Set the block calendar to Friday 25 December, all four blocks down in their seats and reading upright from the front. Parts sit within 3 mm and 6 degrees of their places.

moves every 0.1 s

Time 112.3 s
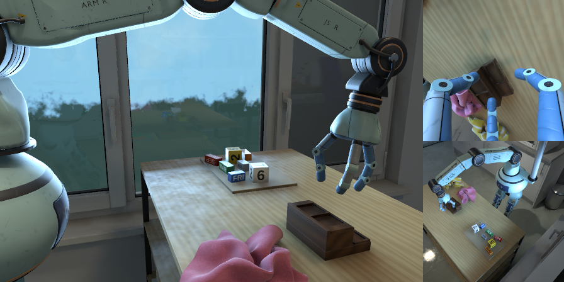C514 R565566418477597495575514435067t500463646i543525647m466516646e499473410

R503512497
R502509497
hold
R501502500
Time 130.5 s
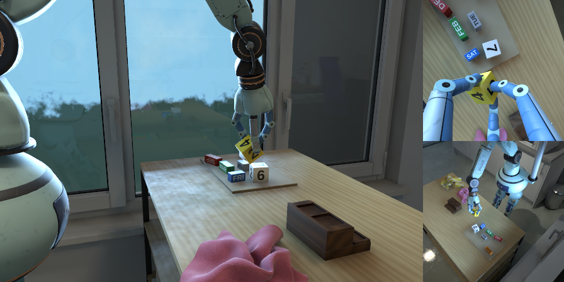C514 R529554460512596527578508438027t500468646i502501642m474515646e469429421

R511499477497498507500
R513500477496498507500
R514500478496498507500
R514500479496499507500
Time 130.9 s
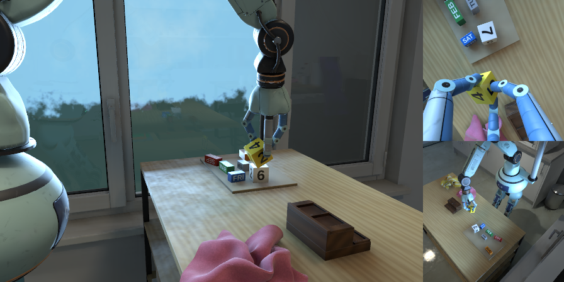C514 R534554450501598522579513440027t500468646i502501642m474515646e474433417

R514500478496499506500
R513500477496498506500
R513500478495498506500
R514501478495499506500t499514496i498498499
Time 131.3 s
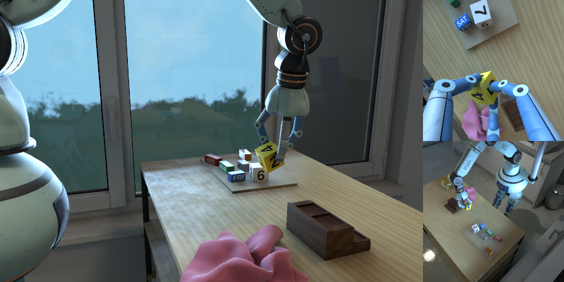C514 R539554440491598516579517441027t500468646i502501642m474515646e479438414

R515501479495499505500
R515501479494498505500
R514502480493498506500
R514503480493498507500
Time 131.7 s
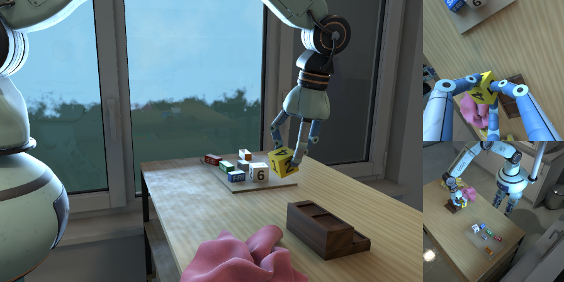C514 R545555431482598507579519441027t500468646i502501643m474515646e485445412

R514504479493498507500
R514504479492498506500
R514506479492498506500
R513508479491499506500
